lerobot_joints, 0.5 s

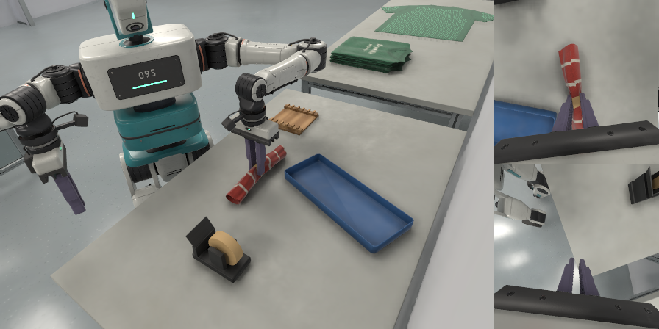R joints 92 54 -72 111 -86 105 141, 437 -244 128, 9 1 -100, 99 11 9, 12. L joints 90 54 -85 117 -88 95 5, 402 223 43, 0 0 -100, -85 -53 0, 18. Torso joints 301. Base. Camera 1096 -23 659, -74 23 -63, 36 93 -8
{"right_j1.pos": 92.2, "right_j2.pos": 53.5, "right_j3.pos": -71.7, "right_j4.pos": 110.5, "right_j5.pos": -85.5, "right_j6.pos": 105.0, "right_j7.pos": 141.3, "right_grip.pos": 10, "left_j1.pos": 89.7, "left_j2.pos": 54.0, "left_j3.pos": -84.5, "left_j4.pos": 116.9, "left_j5.pos": -87.7, "left_j6.pos": 94.7, "left_j7.pos": 4.7, "left_grip.pos": 14, "t1.pos": 300.7, "forward.pos": 0.0, "left.pos": 0.0, "turn_left.pos": 0.0}

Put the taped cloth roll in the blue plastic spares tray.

{"right_j1.pos": 92.2, "right_j2.pos": 53.6, "right_j3.pos": -71.7, "right_j4.pos": 110.7, "right_j5.pos": -85.5, "right_j6.pos": 104.9, "right_j7.pos": 141.4, "right_grip.pos": 10, "left_j1.pos": 91.4, "left_j2.pos": 53.7, "left_j3.pos": -83.3, "left_j4.pos": 116.7, "left_j5.pos": -86.0, "left_j6.pos": 96.6, "left_j7.pos": 5.3, "left_grip.pos": 7, "t1.pos": 301.0, "forward.pos": 0.1, "left.pos": 0.0, "turn_left.pos": 0.0}
